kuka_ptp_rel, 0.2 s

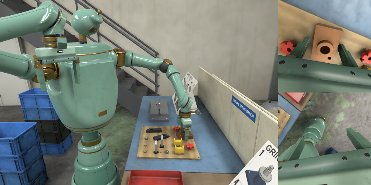R joints 141 65 -106 122 -105 129 -168, 328 -292 450, 0 0 -100, 0 -100 0, 110. L joints 81 45 -117 78 103 -61 96, 474 335 16, 0 0 -100, 68 -73 0, 76. Torso joints 402. Base. Camera 925 -584 588, -63 73 -28, 76 64 -4

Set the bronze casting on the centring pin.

L: PTP_REL {A1 -0.13, A2 -0.18, A3 0.06, A4 -0.31, A5 0.10, A6 0.03, A7 -0.16}
L: GRIP(36.1)
